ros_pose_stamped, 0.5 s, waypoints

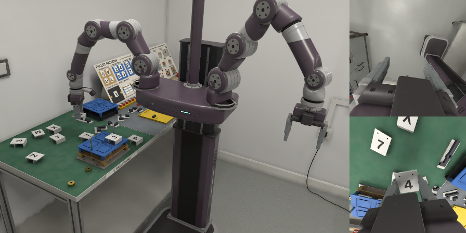R 130 -569 122, 0 0 -100, -86 -51 0, 52. L 173 527 323, 0 0 -100, 0 -100 0, 94. Base. Camera 1167 547 817, -80 -42 -43, -48 88 4
right_pose: {position: {x: 0.1305, y: -0.5693, z: 0.1218}, orientation: {x: 0.869, y: -0.495, z: 0.002, w: 0.001}}
right_gripper: {position: 0.0520}
left_pose: {position: {x: 0.1730, y: 0.5275, z: 0.3232}, orientation: {x: -1.000, y: 0.000, z: 0.000, w: 0.000}}
left_gripper: {position: 0.0940}
base: {forward: 0.0000, left: 0.0000, turn_left: 0.000}

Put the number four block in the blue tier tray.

right_pose: {position: {x: 0.1766, y: -0.4069, z: 0.1402}, orientation: {x: 0.706, y: -0.709, z: 0.000, w: -0.003}}
right_gripper: {position: 0.0420}
left_pose: {position: {x: 0.1732, y: 0.5283, z: 0.3235}, orientation: {x: -1.000, y: 0.000, z: 0.000, w: -0.001}}
base: {forward: 0.0001, left: 0.0000, turn_left: 0.000}
